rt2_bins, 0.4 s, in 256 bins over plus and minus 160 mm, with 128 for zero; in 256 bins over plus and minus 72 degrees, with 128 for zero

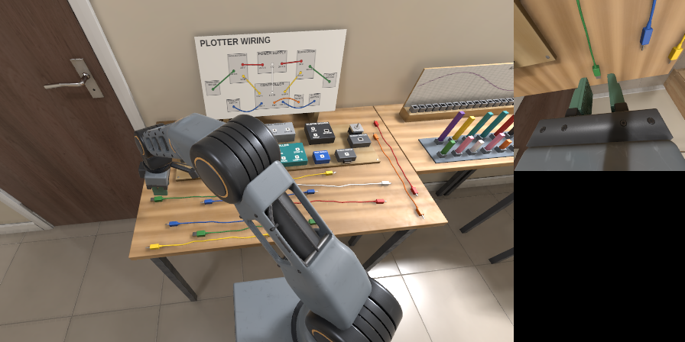R 469 392 84, -1 20 -98, -100 0 1, 27. Base. Head -7 52. Camera 16 159 692, 62 -7 -78, -11 -99 0

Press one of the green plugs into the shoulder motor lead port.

0 129 138 116 128 128 128 181 128 128 128 128 128
